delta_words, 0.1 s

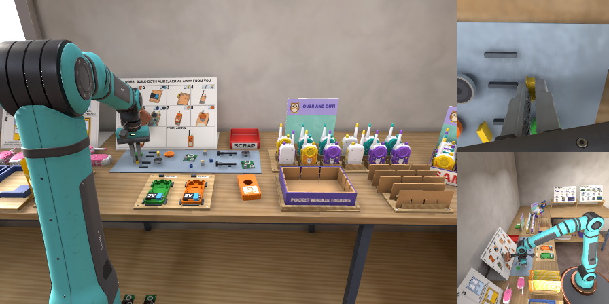R -349 503 997, -1 100 0, -98 -1 -20, 8. Base. Camera 523, -1 43 90, 100 2 0

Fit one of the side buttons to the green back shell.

R right 4 up 21 near 8 cw 1 close 8 B500500500
